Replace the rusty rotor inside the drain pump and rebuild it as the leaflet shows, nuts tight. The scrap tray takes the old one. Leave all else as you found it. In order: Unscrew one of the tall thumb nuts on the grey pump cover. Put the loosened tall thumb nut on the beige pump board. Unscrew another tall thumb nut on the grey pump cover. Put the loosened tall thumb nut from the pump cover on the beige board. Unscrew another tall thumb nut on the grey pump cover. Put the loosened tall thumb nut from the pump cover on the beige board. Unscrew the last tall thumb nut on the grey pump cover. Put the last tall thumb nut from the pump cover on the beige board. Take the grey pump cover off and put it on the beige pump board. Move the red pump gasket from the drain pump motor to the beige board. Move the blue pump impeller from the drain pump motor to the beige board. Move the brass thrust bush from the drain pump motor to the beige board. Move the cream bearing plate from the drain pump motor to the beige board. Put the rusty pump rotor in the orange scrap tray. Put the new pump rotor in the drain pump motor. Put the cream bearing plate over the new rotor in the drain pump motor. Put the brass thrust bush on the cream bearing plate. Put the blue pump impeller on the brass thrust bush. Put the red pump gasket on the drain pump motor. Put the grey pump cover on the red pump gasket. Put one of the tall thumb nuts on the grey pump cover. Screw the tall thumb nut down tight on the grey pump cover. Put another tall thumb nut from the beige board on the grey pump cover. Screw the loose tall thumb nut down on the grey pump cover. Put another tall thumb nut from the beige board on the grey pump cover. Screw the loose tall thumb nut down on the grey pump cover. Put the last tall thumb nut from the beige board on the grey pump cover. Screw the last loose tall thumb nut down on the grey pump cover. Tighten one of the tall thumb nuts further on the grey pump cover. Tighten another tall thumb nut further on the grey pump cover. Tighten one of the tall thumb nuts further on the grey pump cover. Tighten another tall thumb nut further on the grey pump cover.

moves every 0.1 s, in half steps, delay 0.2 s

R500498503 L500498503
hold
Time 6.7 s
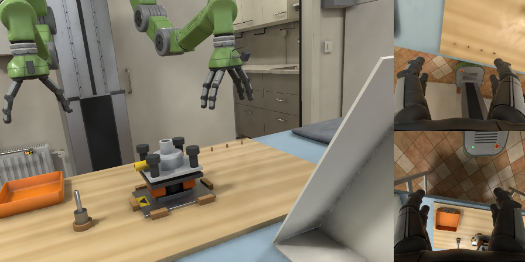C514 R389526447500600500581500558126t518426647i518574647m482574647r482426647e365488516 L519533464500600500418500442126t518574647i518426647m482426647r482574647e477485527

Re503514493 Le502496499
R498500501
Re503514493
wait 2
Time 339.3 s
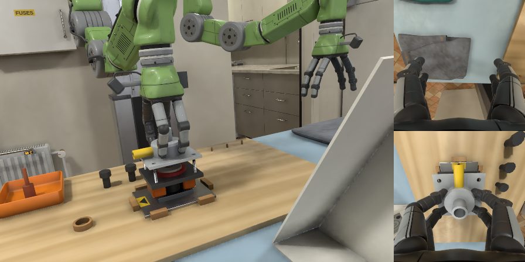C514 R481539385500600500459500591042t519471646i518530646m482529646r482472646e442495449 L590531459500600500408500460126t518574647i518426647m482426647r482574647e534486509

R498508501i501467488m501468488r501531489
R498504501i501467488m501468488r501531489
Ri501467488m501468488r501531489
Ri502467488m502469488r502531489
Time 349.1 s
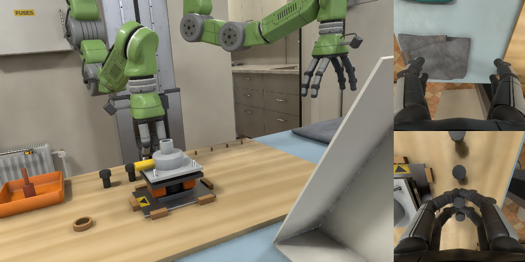C514 R467550414500600500458500591000t519494647i518505647m482505647r482493646e427508476 L590531459500600500408500460126t518574647i518426647m482426647r482574647e534486508

R528428460500422500500
R537426452500402500500
R539430448500390500500
R539436445500386500500
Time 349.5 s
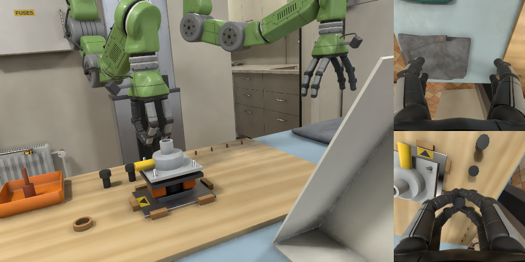C514 R473537408500600500422500563000t519494647i518505647m482505647r482493646e433497467 L590530459500600500408500460126t518574647i518426647m482426647r482574647e534486508

R539446445500386500500
R539468445499386498500
R539490445499388498500
R537500449499394498500
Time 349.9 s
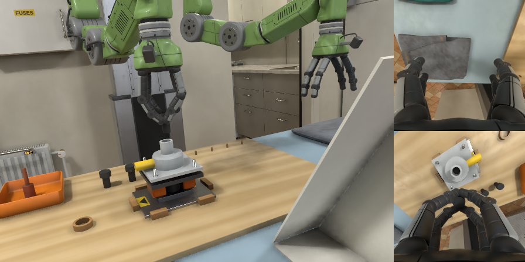C514 R482524395500600501402500482000t519494647i518505647m482505647r482493646e442483455 L591531459500600500408500460126t518574647i518426647m482426647r482574647e534486509

R534502454499406498500e527456461 Le502502499
R528516463499422498500
R522530472498438497500
R511536485498460497500
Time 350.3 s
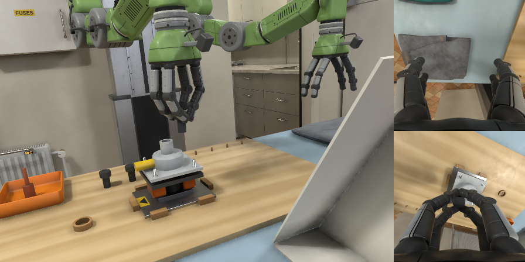C514 R490524384499600501441500419000t519494647i518505647m482505647r482493646e448474446 L591530459500600500408500460126t518574647i518426647m482426647r482574647e534487509

R503534490498478497500
R500530497
R498520501
R497512502
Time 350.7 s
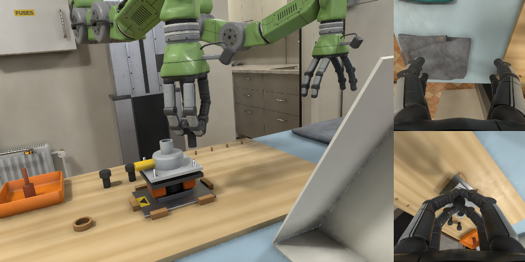C514 R493532380500600501465501406000t519494647i518505647m482505647r482493646e449475444 L591531459500600500408500460126t518574647i518426647m482426647r482574647e534487509

R497508502
hold
hold
hold
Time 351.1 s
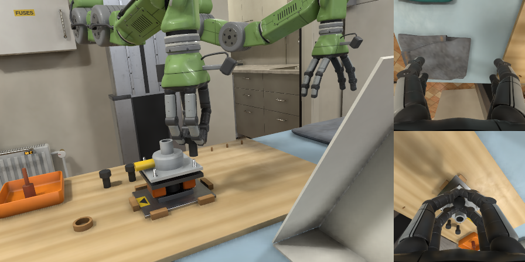C514 R493535380500600500464500407000t519494647i518505647m482505647r482493646e449477444 L591531459500600500408500460126t518574647i518426647m482426647r482574647e534487509

R497500500
hold
R496504501
R496506501
R497508502
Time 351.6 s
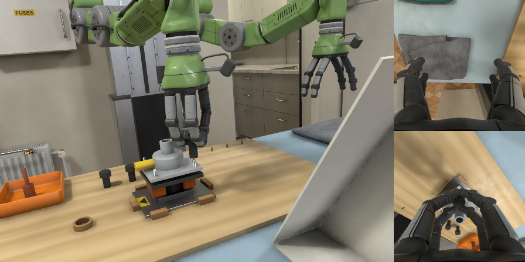C514 R493535380500600500464500407000t519494647i518505647m482505647r482493646e449477444 L591531459500600500408500460126t518574647i518426647m482426647r482574647e534487509

R498508501
R498510501
R497512502
R497510502
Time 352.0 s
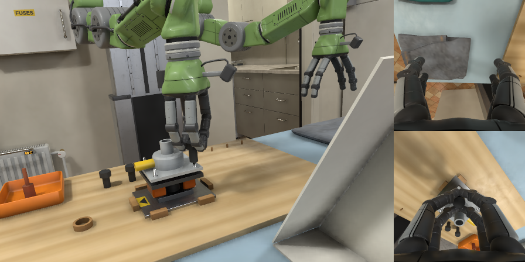C514 R493537380500600500464500407000t519494647i518505647m482505647r482493646e449478444 L591531459500600500408500460126t518574647i518426647m482426647r482574647e534487509

R497506502
hold
hold
Rt500509495
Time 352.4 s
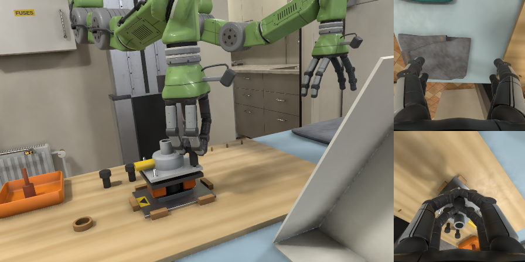C514 R493539380500600500464500407000t519495647i518505647m482504647r482493646e449478444 L591531459500600500408500460126t518574647i518426647m482426647r482574647e534487509

hold
R498500501500502500500t500513493i500481490m500481490r500518491
R498498501500520500500t500523486i500467478m500467478r500532479
R498496501500544500500t500533475i500455461m500455460r500545462
R498496501500576500500t500529480i500460469m500460468r500540470
R498496501500602500500t500525484i500465475m500465474r500534476
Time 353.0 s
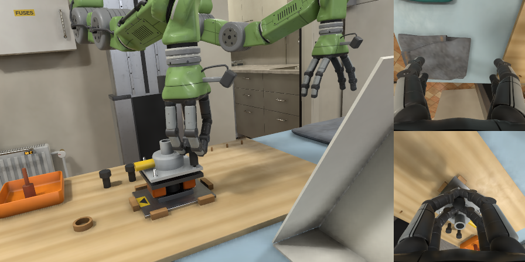C514 R493539380500600500454500411000t519495646i518505646m482504646r482494646e449479444 L590531459500600500408500460126t518574647i518426647m482426647r482574647e534487509

R498496501500612500500t499526484i500463473m500463472r500536474
R498496501500614500500t499529480i500459467m500459467r500540469
R498498501500614500500t499532477i500456462m500456461r500543464
R498498501498616501500t500533476i500455460m500454459r500544462
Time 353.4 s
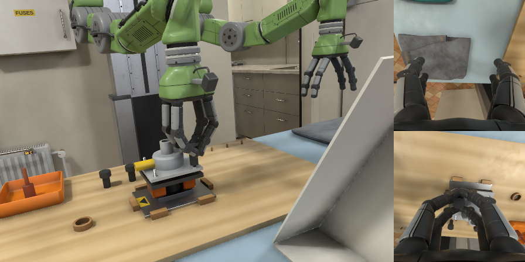C514 R493539380500600501406500467000t519496646i518505646m482504646r482495646e449482444 L590530459500600500408500460126t518574647i518426647m482426647r482574647e534487509

R498498501498616501500
R498498501500614500500
R498498501500614500500
R498496501500614500500
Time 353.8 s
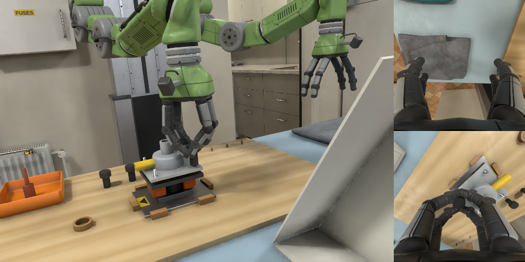C514 R493539380500600500414500552000t519496646i518505646m482504646r482495646e449484444 L590531459500600500408500460126t518574647i518426647m482426647r482574647e534487509

R497498500499614498500
R497498500500616500500
R497498500500614500500
R497498500500614500500
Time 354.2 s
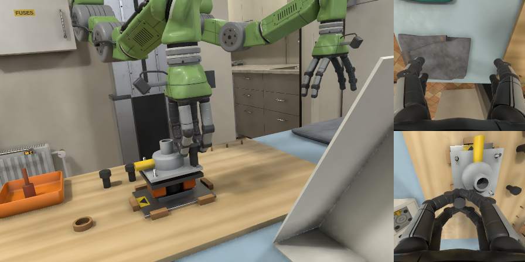C514 R493539380500600500484500599000t519496646i518505646m482504646r482495646e449487444 L591531459500600500408500460126t518574647i518426647m482426647r482574647e534487509

R498498501500616500500
R498498501500616500500
R497498500500614500500
R498498501500614500500
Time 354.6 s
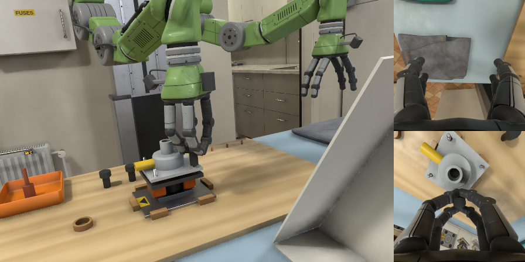C514 R493539380500600500566500575000t519496646i518505646m482504646r482495646e450489443 L591531459500600500408500460126t518574647i518426647m482426647r482574647e534487509

R498498501500614500500
R497498500500614500500
R496498501500614500500
R496498501500616500500
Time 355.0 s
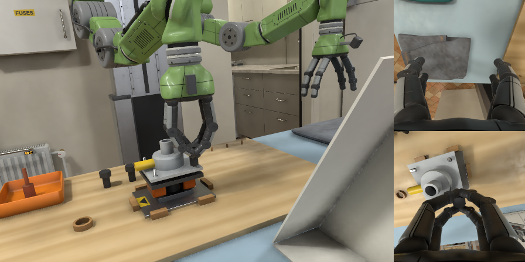C514 R493539380499600500599501488000t519496646i518505646m482504646r482495646e450490443 L590531459500600500408500460126t518574647i518426647m482426647r482574647e534487509

R498498501500614500500
R498498501499614498500
R497498502499614498500
R497498502500606500500
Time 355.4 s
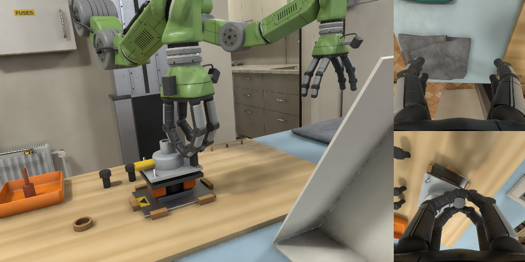C514 R493539380499600500563501422000t519496646i518505646m482504646r482495646e450491443 L591531459500600500408500460126t518574647i518426647m482426647r482574647e534487509

R498498501500566500500
R498498501500524500500
hold
Rt500528480i500460468m500459467r500539469
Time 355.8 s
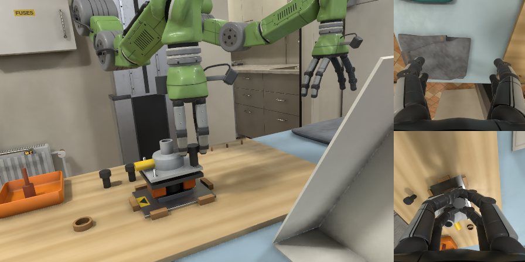C514 R493539380500600500506500400000t519496646i518505646m482504646r482495646e450491443 L591531459500600500408500460126t518574647i518426647m482426647r482574647e534487509

R497498502499498498500t500525483i500463473m500463472r500535474
R497498502500492500500t500518489i500472482m500472481r500527483
R498496501500478500500t499503497i500492494m500492494r500508495
R498492501500440500500t499493501i500507500m500507500r500494501
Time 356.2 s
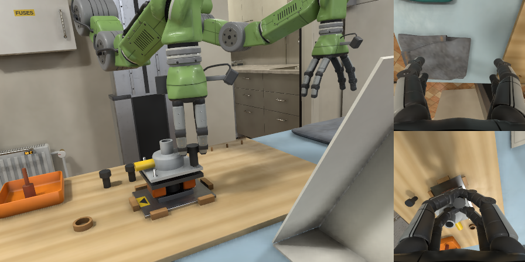C514 R493539380500600500507500400000t519496646i518505646m482504646r482495646e450491443 L590531459500600500408500460126t518574647i518426647m482426647r482574647e534487509

R497490502500402500500t500492501i500508501m500509501r500493501
R497490502500386500500m500508501
R497490502500384500500
R497492502500384500500t500499500i500502500r500498500
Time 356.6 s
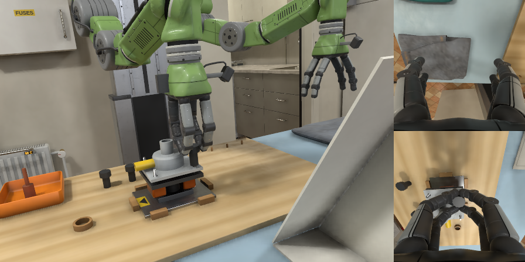C514 R493538380500600500557500418005t519489646i518510646m482510646r482490646e450490443 L591531459500600500408500460126t518574647i518426647m482426647r482574647e534487509

R497498502500384500500
R498498501500382500500
R498498501500384500500
R498498501500384500500
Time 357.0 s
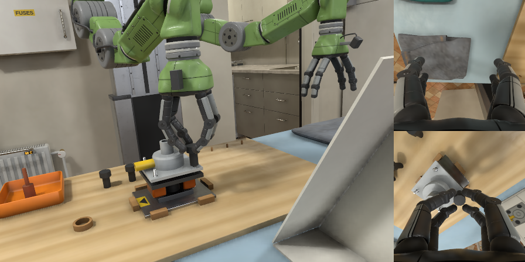C514 R493537380500600500600500493010t519487647i518513647m482513647r482487647e450489443 L591531459500600500408500460126t518574647i518426647m482426647r482574647e534487509

R496498501500384500500
R497498502500382500500
R497500502500382500500
R498498501500384500500
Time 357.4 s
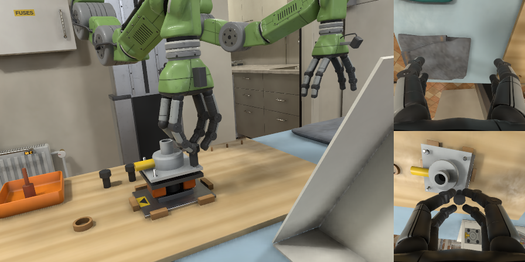C514 R493537380500600500569500573010t519487647i518513647m482513647r482487647e450487443 L591531459500600500408500460126t518574647i518426647m482426647r482574647e534487509

R498498501500384500500
R497500502500384500500
R497500502500384500500
R498498501499382498500
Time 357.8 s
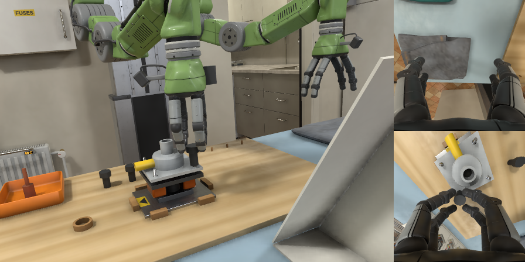C514 R493537380500600500486500599010t519487647i518513647m482513647r482487647e450485443 L591531459500600500408500460126t518574647i518426647m482426647r482574647e534487509

R500498503499382498500
R497498502500384500500
R497498502500384500500
R497498502499382498500
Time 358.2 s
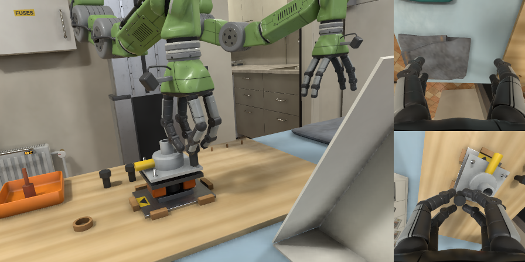C514 R493537380500600500414500551010t519487647i518513647m482513647r482487647e450483444 L591531459500600500408500460126t518574647i518426647m482426647r482574647e534487509

R498500501499384498500
R497502500500384500500
R498506501500382500500
R497508502500384500500
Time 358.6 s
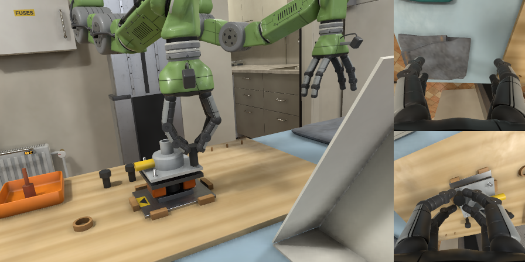C514 R493537380500600500406500466010t519487647i518513647m482513647r482487647e449480444 L591531459500600500408500460126t518574647i518426647m482426647r482574647e534487509

R497508502500392500500
R498504501499432498500
hold
R497498502500498500500
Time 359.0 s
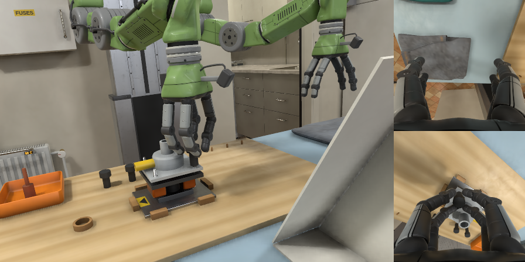C514 R493539380500600500461500408010t519487647i518513647m482513647r482487647e449478444 L591531459500600500408500460126t518574647i518426647m482426647r482574647e534487509

hold
R498498501t500503500i500497500m500497500r500503500
Rt500505500i500495500m500495500r500505500
Ri500495500m500495500r500505500
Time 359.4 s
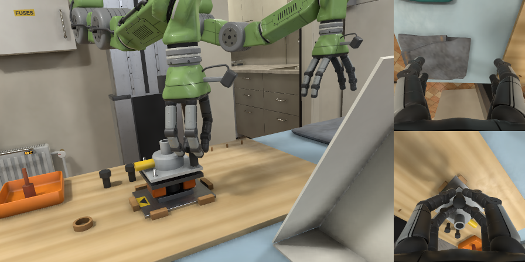C514 R493539380500600500465500407010t519487647i518513647m482513647r482487647e449478444 L590531459500600500408500460126t518574647i518426647m482426647r482574647e534487509

Rt500505500i500495500m500494500r500505500
R497498502500504500500t500505500i500495500m500494500r500505500
R497498502500520500500t500504498i500493497m500493497r500507497
R497498502500544500500t500516492i500477487m500477487r500524487
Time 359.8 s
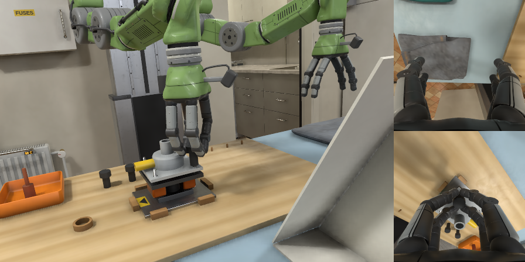C514 R493539380500600500463500407000t519493647i518508647m482507647r482492647e449478444 L591531459500600500408500460126t518574647i518426647m482426647r482574647e534487509

R498498501500576500500t500522487i500469480m500469480r500531480
R498498501500602500500t500524485i500466477m500466477r500534477
R497498500499612498500t500526483i500463473m500463473r500537473
R498498501499614498500t499529480i500459468m500459468r500540468
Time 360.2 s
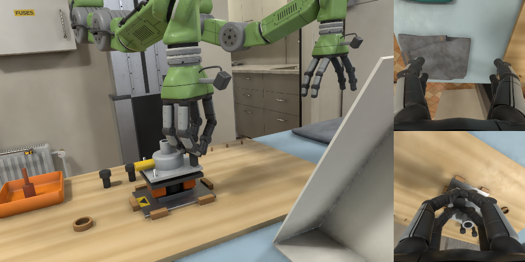C514 R493539380500600501421500439000t519495646i518505646m482505646r482495646e449480444 L591531459500600500408500460126t518574647i518426647m482426647r482574647e534487509

R498498501500614500500t499532477i500456463m500456463r500543463
R498498501500616500500t499533476i500455461m500455461r500544461
R498498501500616500500
R498498501500614500500
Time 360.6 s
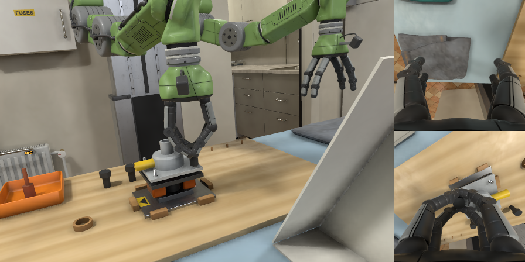C514 R493539380501600500402501521000t518496645i518505646m482505646r482496645e449483444 L590530459500600500408500460126t518574647i518426647m482426647r482574647e534487509

R498498501500614500500
R497498502500614500500
R497498502500614500500
R497498500500614500500
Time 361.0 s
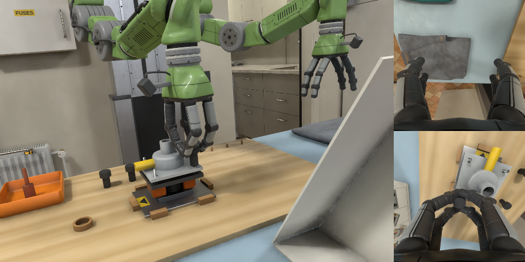C514 R493539380500600500453500588000t518496645i518505646m482505646r482496645e449486444 L590531459500600500408500460126t518574647i518426647m482426647r482574647e534487509

R498498501500614500500
R497498502500616500500
R497498502500616500500
R497498500500614500500
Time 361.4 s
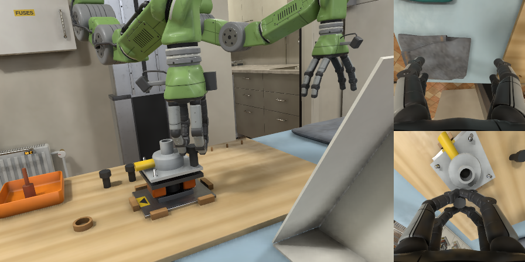C514 R493539380500600499538501592000t518496645i518505646m482505646r482496645e449488444 L591531459500600500408500460126t518574647i518426647m482426647r482574647e534487509

R497498500500614500500
R497498502500614500500
R498498501502614499500
R498498501502614499500
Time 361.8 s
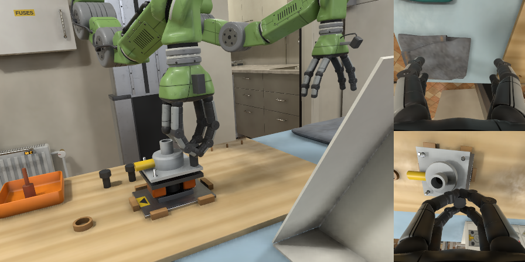C514 R493539380499600500595501530000t518496645i518505646m482505646r482496645e450489443 L591531459500600500408500460126t518574647i518426647m482426647r482574647e534487509

R497498502500614500500
R498498501498614501500
R498498501500614500500
R498498501499616498500
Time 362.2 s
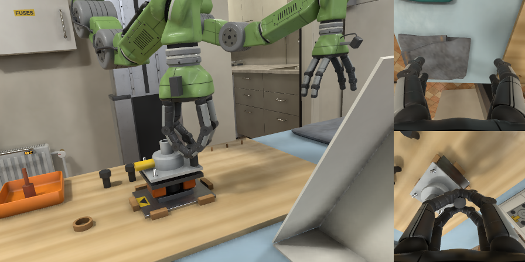C514 R493539380499600500585501447000t518496645i518505645m482505646r482496645e450490443 L590531459500600500408500460126t518574647i518426647m482426647r482574647e534487509

R497498500499616498500
R497498500500606500500
R497498502500566500500
hold
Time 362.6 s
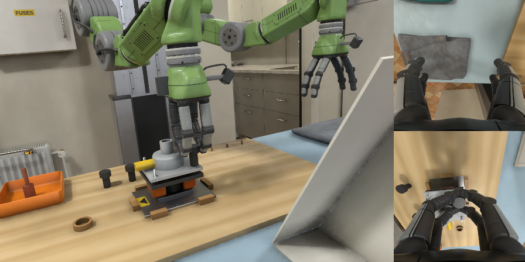C514 R493539380500600501516501401000t518496645i518505645m482505646r482496645e450491443 L590530459500600500408500460126t518574647i518426647m482426647r482574647e534487509

hold
R497498500500500500500
Rt500528481i500460469m500460469r500539469
Rt500524485i500465476m500465476r500534476
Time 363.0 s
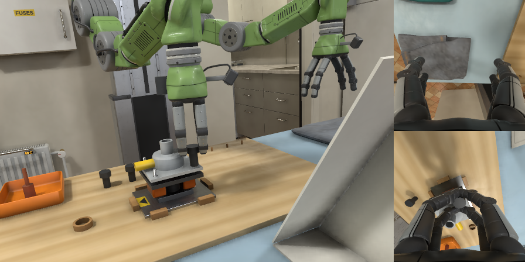C514 R493539380500600500506500400000t518496645i518505645m482505646r482496645e450491443 L591531459500600500408500460126t518574647i518426647m482426647r482574647e534487509

R497498502500498500500t500525484i500464474m500464474r500535474
R497498502500492500500t500518489i500473482m500472482r500527482
R497498500500478500500t500503497i500492495m500492495r500508495
R497494500500440500500t500492500i500506500m500506500r500493500
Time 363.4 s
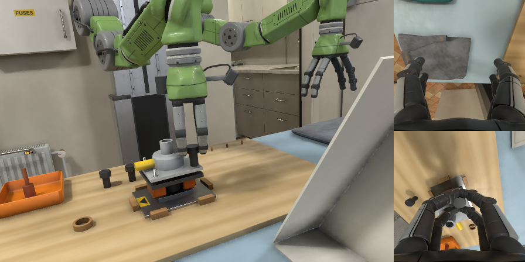C514 R493539380500600500508500400000t519496646i518505646m482505646r482496646e450491443 L591531459500600500408500460126t518574647i518426647m482426647r482574647e534487509

R497490502500404500500t500492501i500508501m500508501r500492501
R498488504500388500500
R497490502500384500500
R497494502500382500500
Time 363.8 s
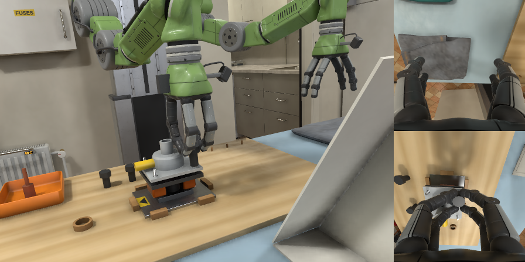C514 R493538380499600500565500424007t519488646i518511646m482511646r482489646e450490443 L591531459500600500408500460126t518574647i518426647m482426647r482574647e534487509

R497498502502382499500m500501500
R498496501502382499500
R498498501500384500500
R497500502500384500500
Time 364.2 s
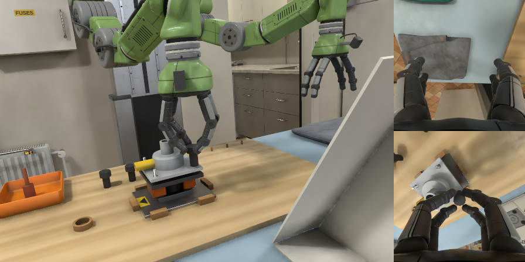C514 R493537380500600500600500504010t519487647i518513646m482513647r482487647e450489443 L591531459500600500408500460126t518574647i518426647m482426647r482574647e534487509

R497498502500382500500
R497498502500382500500
R498498501500384500500
R498498501499384498500
